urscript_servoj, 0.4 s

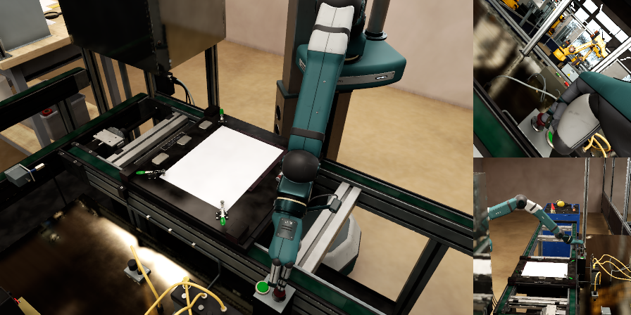R joints 30 59 78 -13 0, 719 -361 61, 28 -16 -95, 82 -47 32, 0, tips 21 44 80, 18 47 124, 6 44 75. Torso joints 730. Camera 1088 -510 721, -75 13 -65, 18 98 -1
servoj([0.5216, 1.0304, 1.3644, -0.2228, 0.0039])
rq_move(255)
set_thumb([0.021, 0.044, 0.080])
set_index([0.018, 0.047, 0.124])
set_middle([0.006, 0.044, 0.075])
set_torso([0.730])

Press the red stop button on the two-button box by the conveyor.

servoj([0.5207, 1.0280, 1.3669, -0.2213, 0.0025])
set_thumb([0.021, 0.044, 0.081])
set_index([0.017, 0.048, 0.124])
